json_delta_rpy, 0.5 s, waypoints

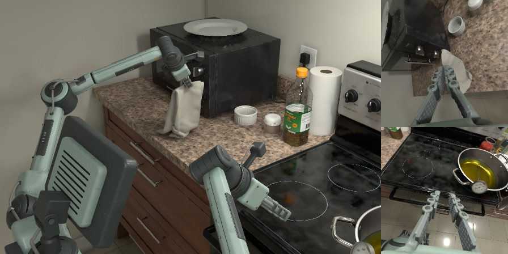R 495 -209 196, 71 0 -70, 0 -100 0, 26. L 707 463 216, 57 43 -70, -4 -84 -54, 3. Camera -81 -768 804, 48 74 -46, 84 -55 -2

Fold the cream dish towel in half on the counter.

{"right": {"position": {"x": 0.1, "y": -0.2, "z": -0.2}}, "left": {"position": {"x": -3.9, "y": -79.3, "z": -75.5}, "rotation": {"roll": 0.8, "pitch": 0.2, "yaw": -0.4}, "grip": 0.05}}
